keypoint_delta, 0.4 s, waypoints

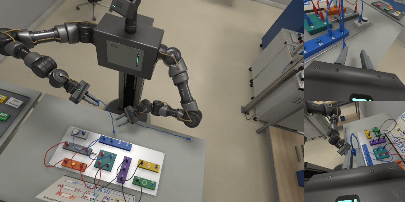R -162 838 508, 82 53 -23, -27 0 -96, 12. L -46 1096 528, -79 51 -36, -41 0 91, 39. Base. Camera 1986, 13 83 54, 99 -16 0

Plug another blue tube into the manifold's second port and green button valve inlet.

R502457500502493489508493510 L500500500 B500500500
